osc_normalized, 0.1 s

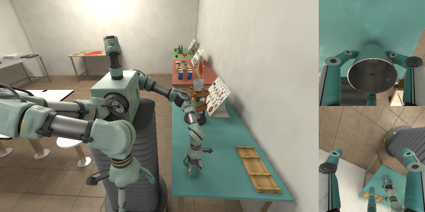R 172 -472 375, 0 0 -100, 0 100 0, 142, tips 0 -82 147, 71 41 147, -71 41 147. L 445 -110 67, 0 0 -100, 55 -84 0, 70, tips 0 44 146, 37 -21 146, -37 -21 146. Base. Camera 310 -753 867, -8 86 -50, 100 7 -4

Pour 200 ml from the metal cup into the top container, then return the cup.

[0.000, 0.000, 0.000, 0.000, 0.000, 0.000, -1.00, 0.000, 0.000, 0.000, 0.000, 0.000, 0.000, 0.000, 0.000, 0.000, 0.011, 0.031, 0.056, 0.000, 0.000, 0.000, 0.22, 0.000, 0.000, 0.000, 0.000, 0.000, 0.000, 0.000, 0.000, 0.000, 0.000, 0.000, 0.000]
